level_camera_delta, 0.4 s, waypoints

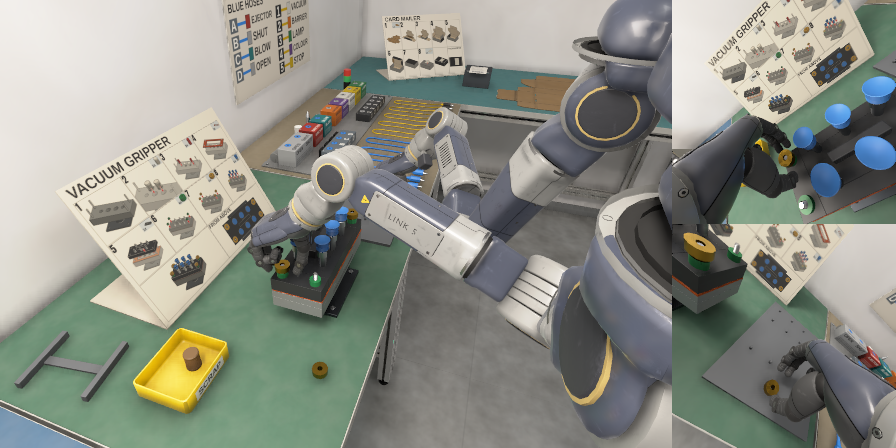R 126 557 885, 0 100 0, -95 0 30, 37, tips 15 21 124, 24 73 125, 6 72 125, -10 41 66, -21 39 59. L -89 478 558, 1 100 0, 94 -1 -34, 36, tips 15 -21 124, 23 -72 126, 6 -72 125, -10 -40 65, -22 -39 59. Base. Camera 1411, 0 57 82, 100 0 0

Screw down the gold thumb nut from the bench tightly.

R499500500500500500499t500500501i500500500m500500500l500500500 L499499501500411501501t500499500i500500500m500500500r500500501l501499499 B500500500
